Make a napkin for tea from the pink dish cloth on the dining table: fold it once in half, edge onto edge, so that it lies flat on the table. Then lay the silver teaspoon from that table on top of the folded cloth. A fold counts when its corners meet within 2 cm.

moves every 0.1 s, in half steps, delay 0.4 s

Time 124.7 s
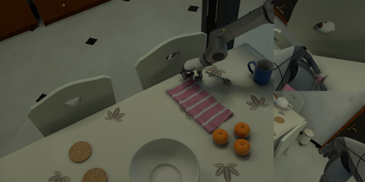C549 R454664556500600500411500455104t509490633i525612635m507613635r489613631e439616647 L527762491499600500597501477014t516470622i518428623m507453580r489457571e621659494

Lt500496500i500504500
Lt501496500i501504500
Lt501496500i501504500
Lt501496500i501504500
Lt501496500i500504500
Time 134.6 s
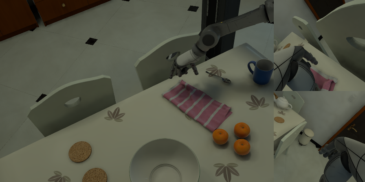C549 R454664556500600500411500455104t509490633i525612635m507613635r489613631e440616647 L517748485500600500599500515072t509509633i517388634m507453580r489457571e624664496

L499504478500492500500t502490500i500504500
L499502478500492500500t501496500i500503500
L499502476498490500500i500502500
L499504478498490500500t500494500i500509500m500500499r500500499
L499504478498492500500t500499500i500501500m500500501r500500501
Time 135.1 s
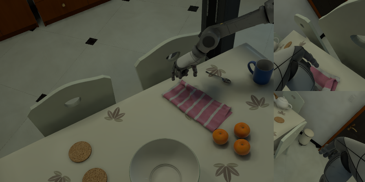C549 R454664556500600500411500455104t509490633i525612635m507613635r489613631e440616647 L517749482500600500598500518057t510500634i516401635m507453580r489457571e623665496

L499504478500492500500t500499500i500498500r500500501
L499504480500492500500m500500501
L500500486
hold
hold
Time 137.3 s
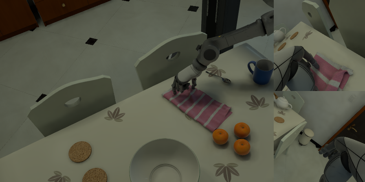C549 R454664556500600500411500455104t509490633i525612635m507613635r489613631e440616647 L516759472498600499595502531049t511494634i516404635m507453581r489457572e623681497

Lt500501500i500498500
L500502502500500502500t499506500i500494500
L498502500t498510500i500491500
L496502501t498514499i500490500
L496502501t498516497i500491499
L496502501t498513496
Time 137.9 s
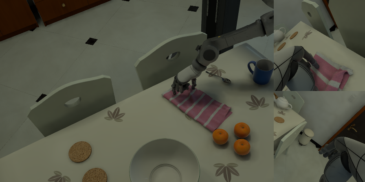C549 R454664556500600500411500455104t509490633i525612635m507613635r489613631e440616647 L516760472498600499595502531051t511495634i516403635m507453581r489457572e622681497

L496502501
L496500501t500502499i500497499
L496498501t500497501
L496500501t501494503i500495499
L496500501t501492503
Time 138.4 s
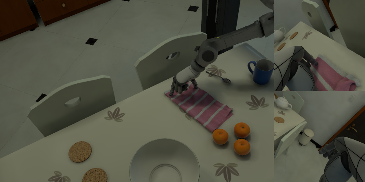C549 R454664556500600500411500455104t509490633i525612635m507613635r489613631e440616647 L514760471498600499595502531076t508515630i516392636m507453581r489457572e621682497

L494500501t501491503i500497499
Lt501490503i500499500
L498502500t501492502i500501501
Lt501494501
hold
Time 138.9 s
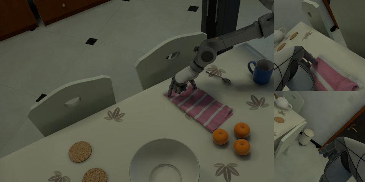C549 R454663556500600500411500455104t509490633i525612635m507613635r489613631e440616647 L513760471498600499595502531076t508513632i516388634m507453581r489457572e620683497

hold
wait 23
L500482502
L503460504
L511440507500496502500t500500501
L524428511500488500500t499503500
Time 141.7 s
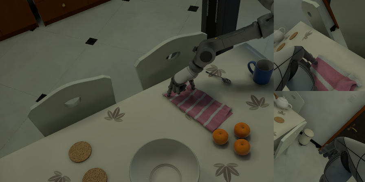C549 R454663556500600500411500455104t509490633i525612635m507613635r489613631e440616647 L512760471499600499595502531072t509509632i516389634m507453581r489457572e619683496

L538440515500480498500
L549460517502474498500
L547474518502474498500t500501500
L538480515500478498500
L523488509500488500500
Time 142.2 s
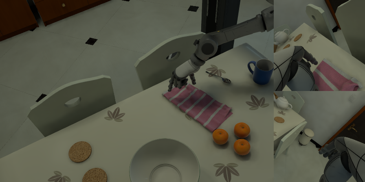C549 R454664556500600500411500455104t509490633i525612635m507613635r489613631e440616647 L515749472498600499594502535070t509507634i516389634m507453581r489457572e623673496

L508496503500496500500
hold
hold
hold
hold
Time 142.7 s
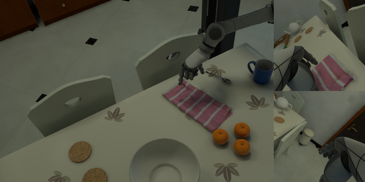C549 R454663556500600500411500455104t509490633i525612635m507613635r489613631e440616647 L525742475499600499585501552072t509509633i516389634m507453581r489457572e632670502

Lt500501500
Li500499500
hold
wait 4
L520504513500496500500t500496501i500502501
L542508522500492500500t501493501i500505502
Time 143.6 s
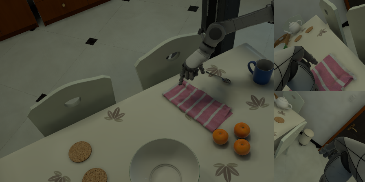C549 R454663556500600500411500455104t509490633i525612635m507613635r489613631e440616647 L525742475499600499585501552074t509510633i516388634m507453581r489457572e632670502

L561514532500490500500t501490500i500508501
L574518538500488500500t502490500i500510501
L583520541500486500500t502491499i500507499
L583520543500486498500t502490497i500502498
L574520540500488498500t502490494i500501498
L565518533500488498500t502490491i500503499e545510560
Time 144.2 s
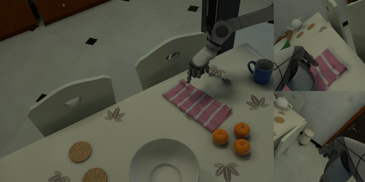C549 R454663556500600500411500455104t509490633i525612635m507613635r489613631e440616647 L535745480499600500582501557060t510501634i516397637m507453581r489457572e640673507

L550512525500492500500t502491491i500507496
L535508519500494500500t502490494i500510492
L520504511t502492498i500510490
Li500509492
Li501509496
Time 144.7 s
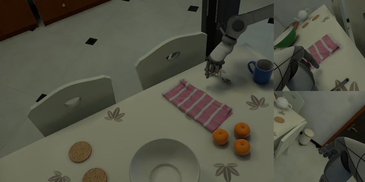C549 R454663556500600500411500455104t509490633i525612635m507613635r489613631e440616647 L554750489499600499574501567039t514484626i516405635m507453581r489457572e656680527

Lt500499500i501509499
Lt500498500i500503500
Lt500497500i500503500
Lt500497498i502510497m500500498r500500498
L500510502t500499500i500502500m500500499r500500499
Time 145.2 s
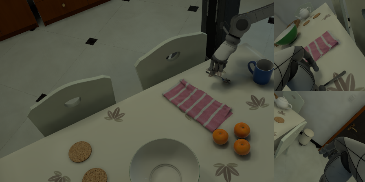C549 R454664556500600500411500455104t509490633i525612635m507613635r489613631e440616647 L558751491499600499573501568021t515475623i517423624m507453581r489457572e660680532

L498528502
L498540500500500500500i499496501m500500501r500500501
L498542500
L498536500
L498526502
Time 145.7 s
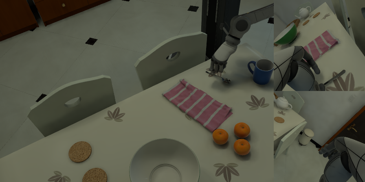C549 R454663556500600500411500455104t509490633i525612635m507613635r489613631e440616647 L558753491499600499573501568015t516472622i518429623m507453579r489457571e660681532

L498516502
hold
hold
hold
hold
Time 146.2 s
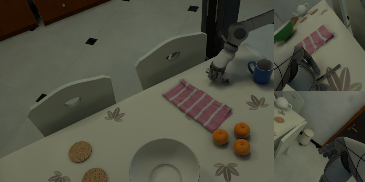C549 R454664556500600500411500455104t509490633i525612635m507613635r489613631e440616647 L557763491499600499573501568017t516473623i517426624m507453580r489457571e658690534

L502480502
L502458500
L506442485500498500500
L509438466500494500500
L516458439500488500500e494450473
L521480418500486500500
L523494408500484500500
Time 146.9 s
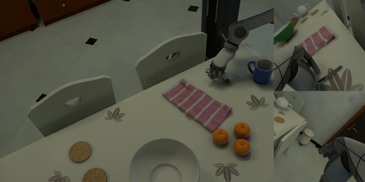C549 R454664556500600500411500455104t509490633i525612635m507613635r489613631e440616647 L557757490499600500573501568017t516473623i517426623m507453580r489457571e659684532

L523498408498484500500
L523496410498484498500
L524496412498484498500
L521498420498486500500
L518498431498488500500
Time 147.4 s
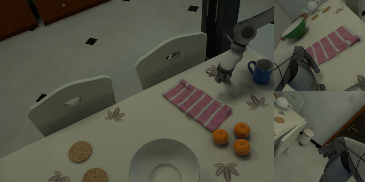C549 R454664556500600500411500455104t509490633i525612635m507613635r489613631e439616647 L561750472499600501566500575017t516473623i517426623m507453580r489457571e657676526

L514498445498490500500e480494477
L512498460498492498500
L507498479
L503496495
hold
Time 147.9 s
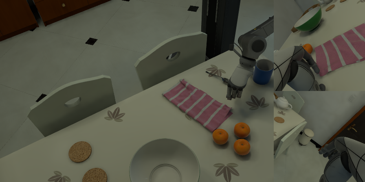C549 R454664556500600500411500455104t509490633i525612635m507613635r489613631e439616647 L567750448499600500554500584017t516473623i517426623m507453580r489457571e651673518

hold
L492516511
L484536518
L486544518
L492542513
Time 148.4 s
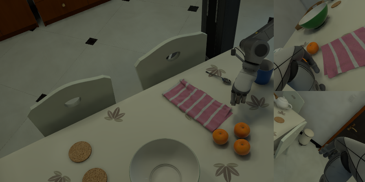C549 R454663556500600500411500455104t509490633i525612635m507613635r489613631e439616647 L569750443500600500552500585017t516473623i517426623m507453580r489457571e650673517

L495534509
L499524504
hold
L502502502
hold
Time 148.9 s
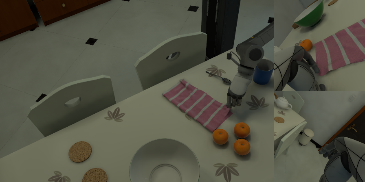C549 R454664556500600500411500455104t509490633i525612635m507613635r489613631e439616647 L566759446500600500552500585017t516473623i517426623m507453580r489457571e648682517

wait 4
L502498500
L503498495
L505498495i500499501
L505500495
L507500495
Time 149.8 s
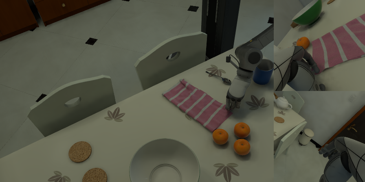C549 R454664556500600500411500455104t509490633i525612635m507613635r489613631e440616647 L566763446500600499552501585017t516473623i517426623m507453580r489457571e648685518

L507500493
L505500493
L505500495
Li499498501
hold
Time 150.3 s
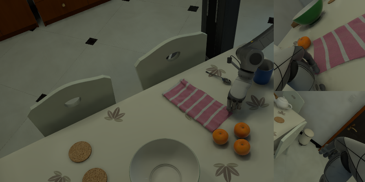C549 R454663556500600500411500455104t509490633i525612635m507613635r489613631e439616647 L567763445500600499552501585017t516473623i518427623m507453580r489457571e647684517

hold
L502486502i499498501
L502472502
L503458504
L503450504i500501499
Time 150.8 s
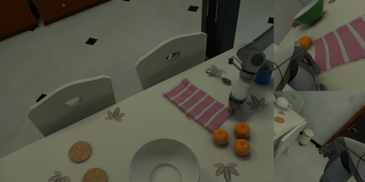C549 R454664556500600500411500455104t509490633i525612635m507613635r489613631e440616647 L567763443500600499552501585017t516473623i517427623m507453580r489457571e647684517

L503452504
L501458504502498500500
L501474504
L500490502500500500500
hold
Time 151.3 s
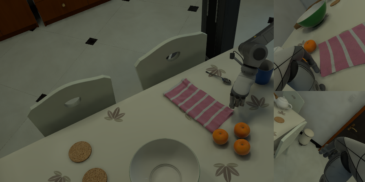C549 R454663556500600500411500455104t509490633i525612635m507613635r489613631e439616647 L568754443500600499552501585017t516473623i517425624m507453580r489457571e649677517

hold
L497500525500504500500
L491500548500508500500
L486502569500510500500
L484502583500512500500e517506522
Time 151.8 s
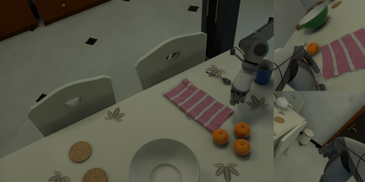C549 R454664556500600500411500455104t509490633i525612635m507613635r489613631e439616647 L568750443500600500552500586017t516473623i517426624m507453580r489457571e649673517

L481504592500516500500
L479506596500518500500
L479506596502516502500
L479504594502516502500
L480504586502514500500
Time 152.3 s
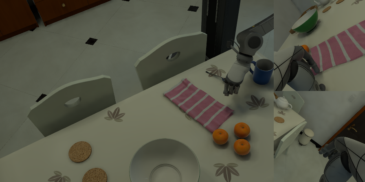C549 R454663556500600500411500455104t509490633i525612635m507613635r489613631e439616647 L565751459500600499559500581017t516473623i517426624m507453580r489457571e653675521

L484502573502512500500
L488502556502510500500
L492502542500506500500
L495500523500504500500
hold
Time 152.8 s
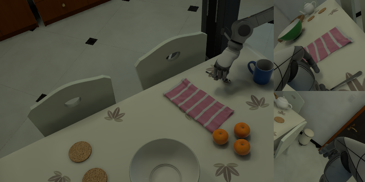C549 R454663556500600500411500455104t509490633i525612635m507613635r489613631e439616647 L559752483500600500570500572017t516473623i517426624m507453580r489457571e658680529

hold
hold
hold
L502514502e498506498
L500532502e496522501
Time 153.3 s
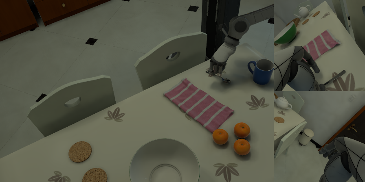C549 R454664556500600500411500455104t509490633i525612635m507613635r489613631e439616647 L557753490500600500573500569017t516473623i517426624m507453580r489457571e659682531

L500536502e494528503
L500532502
L500524502
L501518504
hold
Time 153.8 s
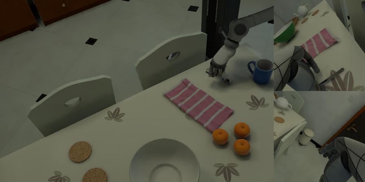C549 R454664556500600500411500455104t509490633i525612635m507613635r489613631e440616647 L557758490500600500573500568017t516473623i517426624m507453580r489457571e658684531

hold
hold
Lt501496500i501503500
Lt501494499i501505500
hold
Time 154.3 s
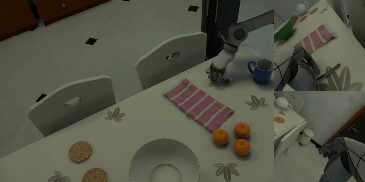C549 R454664556500600500411500455104t509490633i525612635m507613635r489613631e440616647 L557763490500600500573500569017t516473623i517426623m507453580r489457571e657689533

Lt501495500i500505500
Lt501496500i500505500
Lt500496500i500505500
Lt501496500i501505500
Lt501496500i501505500
Lt501496500i501505500
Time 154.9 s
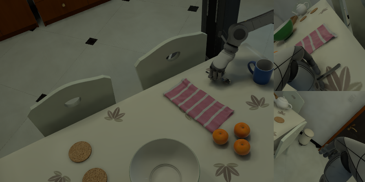C549 R454664556500600500411500455104t509490633i525612635m507613635r489613631e440616647 L557763490500600500573500569007t517466622i518432624m507453580r489457571e657689533

Lt500496500i500505500
Lt501496500i500505500
L500500502t500498499i500503498r500500499
Lt500494497i501506496m500500497r500500497
Lt501491496i502509495
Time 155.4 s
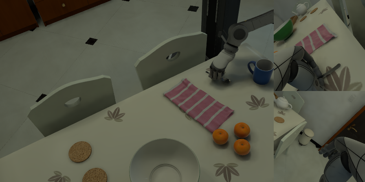C549 R454664556500600500411500455104t509490633i525612635m507613635r489613631e440616647 L557763490500600500573500569000t518460622i519439624m507453580r489457571e657689533

Lt501491497i502508496m500500496r500500497
Lt500491497m500500497r500500497
Lt500492497m500500497r500500497
Lt501492497m500500497r500500497
hold
L502494502t501492497m500500497r500499497
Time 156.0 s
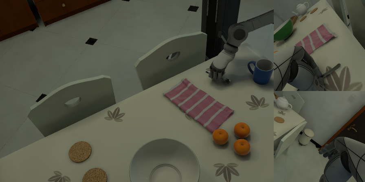C549 R454664556500600500411500455104t509490633i525612635m507613635r489613631e440616647 L557763490500600500573500569000t518459621i520441623m507453577r489457568e657689532

L502484502
L500474502t501492497i501508496m500500497r500499497
L500464502
L500458502t500493498m500499497r500499498
L500456502t500497499i500502499m500499499r500499500
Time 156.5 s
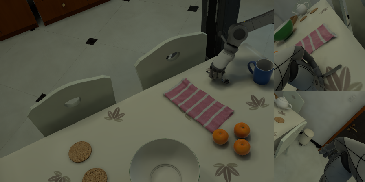C549 R454664556500600500411500455104t509490633i525612635m507613635r489613631e440616647 L557763490500600500573500569000t518458621i520441623m507453572r489456564e657689533

L500466502t500498499m500500502r500499502
Lm500500503r500500503
hold
Lt500497499m500500502r500501502
hold
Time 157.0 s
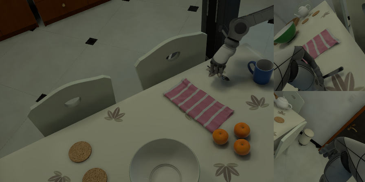C549 R454664556500600500411500455104t509490633i525612635m507613635r489613631e440616647 L557754490500600500573500569000t519457621i520443622m507452568r489455561e659682531

L495496493t500496499i500504499
L480496475
L463496455t500495498i500505498m500500499r500499499
L451496436t500494498i501506497m500500498r500499498e448492433
L443494425t500493498
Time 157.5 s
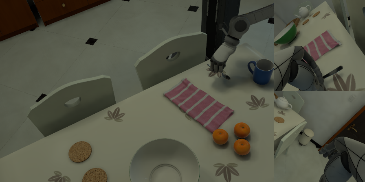C549 R454664556500600500411500455104t509490633i525612635m507613635r489613631e440616647 L557752490500600500573500569000t519457621i520443622m507452572r489455564e659680530

L438494420t501492497i502507496m500499498r500500498
L438494420t501491497i502508496m500499498r500499498
L441492424
L448498431498500502500
L455510442t500496498i499505498
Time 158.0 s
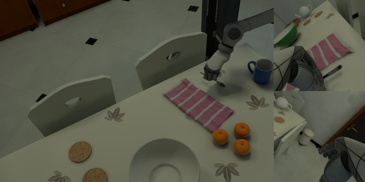C549 R454664556500600500411500455104t509490633i525612635m507613635r489613631e440616647 L547752476500600501573499569000t519457622i520443623m507452571r489454563e648679516

L468524458i499504498m500501502r500501502
L480536477
L493536491t500495498i501505498m500501503r500501503
L500528500
L501518504t500493497i501506497m500499500r500501500
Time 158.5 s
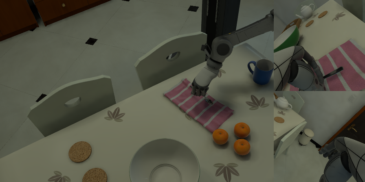C549 R454664556500600500411500455104t509490633i525612635m507613635r489613631e439616647 L531753456500600501573499569000t519456622i520443623m507451569r489453561e631679502

L501508504t500492497i501507496r500500499
Lt501495498i501504498
Lm500500501r500500501
hold
Lt500495498m499501502
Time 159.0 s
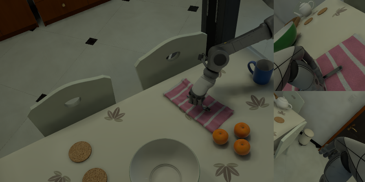C549 R454663556500600500411500455104t509490633i525612635m507613635r489613631e439616647 L529761452500600500573500568000t519456622i520444623m507453572r489455564e627687502

Lt500498499i500501499r500500502
Lt499505500i499494500m500500502r500501504
Lt498512500i498487501m500499504r500501506
Lt498513500i498486501m500499505r500501505
hold
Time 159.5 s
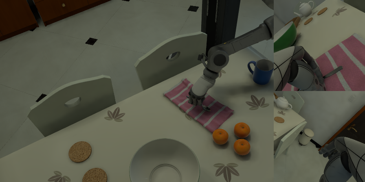C549 R454664556500600500411500455104t509490633i525612635m507613635r489613631e439616647 L528761452500600500573500568000t519456622i520444623m507453572r489455564e627688502

Lm500500502
Lm500500502
hold
Lm500501501
Lm500501501
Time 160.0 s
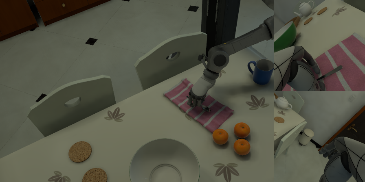C549 R454664556500600500411500455104t509490633i525612635m507613635r489613631e439616647 L529762452500600500573500568013t516470622i518429624m507452578r489456571e627688502

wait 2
L500476502
L503452504
L507428507e510428488
L514410510e515414492
L527404518e527412504
L536406529502498500500
L543410534
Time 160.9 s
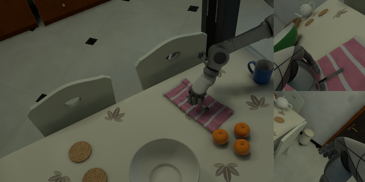C549 R454664556500600500411500455104t509490633i525612635m507613635r489613631e439616647 L529757452500600500573500569014t516470622i518428624m507453580r489456571e628684501

L547412534500498498500
L545416532500498498500e546498536
L543424530502498498500e539522535
L536438525502498498500e526530527
L527450520e515530518
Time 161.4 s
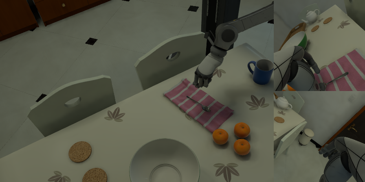C549 R454663556500600500411500455104t509490633i525612635m507613635r489613631e440616647 L536733458499600500572501569014t516470622i518428624m507453580r489456571e638664505

L516472512e507520509
L507490505
hold
hold
hold
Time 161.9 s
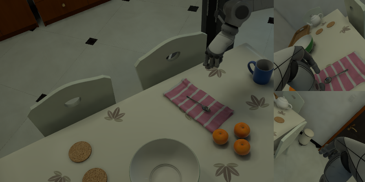C549 R454663556500600500411500455104t509490633i525612635m507613635r489613631e439616647 L546714464499600500571501570014t516470622i518428624m507453580r489456571e648669514

hold
hold
hold
hold
hold
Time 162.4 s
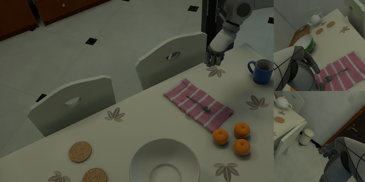C549 R454664556500600500411500455104t509490633i525612635m507613635r489613631e439616647 L547713465500600500571500570014t516470622i518428624m507453580r489456571e648670515

hold
hold
hold
hold
hold
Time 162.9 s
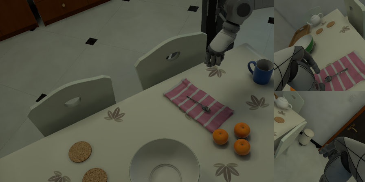C549 R454664556500600500411500455104t509490633i525612635m507613635r489613631e439616647 L547713465500600500571500570014t516470622i518428624m507453580r489456571e648670515

done
